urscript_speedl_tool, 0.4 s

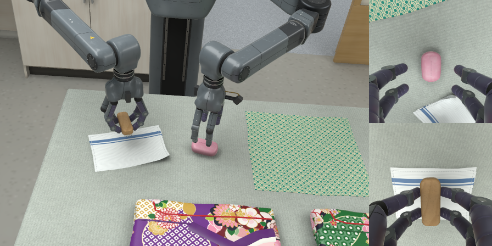R -117 943 1095, 1 100 0, 95 -1 32, 30, tips 22 -24 175, 22 25 175, -22 25 175, -22 -24 175. L 141 942 1087, 0 100 0, -29 0 -96, 87, tips 22 53 176, 22 -53 176, -22 -53 176, -22 53 176. Camera 1034, 5 65 76, 100 -8 0

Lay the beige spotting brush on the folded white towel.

speedl(in_tool([-0.048, -0.115, 0.100, 0.01, 0.00, 0.07]), a=5) # right
rq_move(229) # right
set_thumb([0.000, 0.000, 0.000]) # right
set_index([0.000, 0.000, 0.000]) # right
set_middle([0.000, 0.000, 0.000]) # right
set_ring([0.000, 0.000, 0.000]) # right
speedl(in_tool([0.001, 0.000, 0.001, 0.00, 0.00, 0.00]), a=5) # left
rq_move(107) # left
set_thumb([0.000, 0.000, 0.000]) # left
set_index([0.000, 0.000, 0.000]) # left
set_middle([0.000, 0.000, 0.000]) # left
set_ring([0.000, 0.000, 0.000]) # left
